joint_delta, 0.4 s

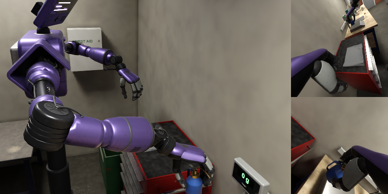R joints 43 88 -68 115 25 -38 61, 675 -712 249, 18 -18 -97, 98 -1 18, 69, tips 27 35 217, 37 129 220, 7 130 220, -22 123 213, -48 126 191. L joints 59 71 -73 121 82 -42 -9, 620 332 295, 4 -8 -100, -57 82 -9, 70, tips 26 -34 218, 37 -130 219, 7 -130 219, -22 -131 213, -48 -134 191. Torso joints 793. Camera 160 -1558 1049, 28 89 -36, 95 -30 1

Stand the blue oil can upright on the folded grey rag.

R509445514575483387509485t503531493i499481497m500490497l500500500 L500500500501499500501499t500500500i500500500l500500500
